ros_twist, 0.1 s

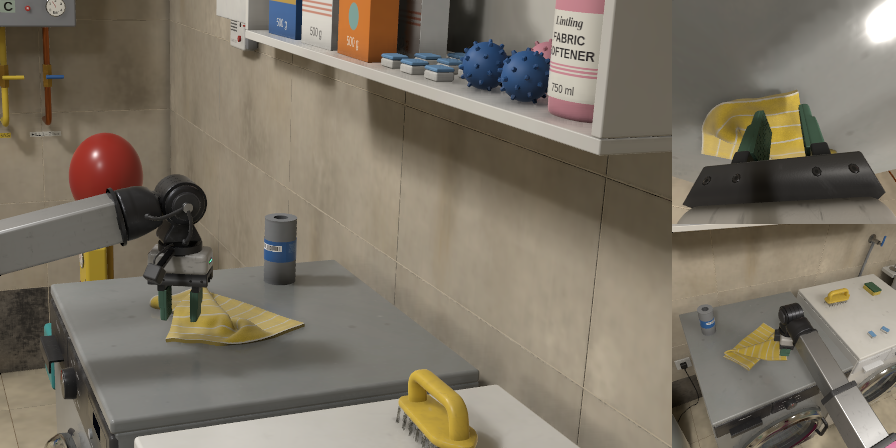R 521 605 900, 0 1 -100, -95 -32 0, 36. Camera 1343 -768 1490, -36 89 -27, 92 39 4

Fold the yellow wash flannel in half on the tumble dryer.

twist: {linear: {x: -0.023, y: 0.005, z: -0.095}, angular: {x: 0.00, y: 0.00, z: 0.04}}
gripper: {position: 0.036}
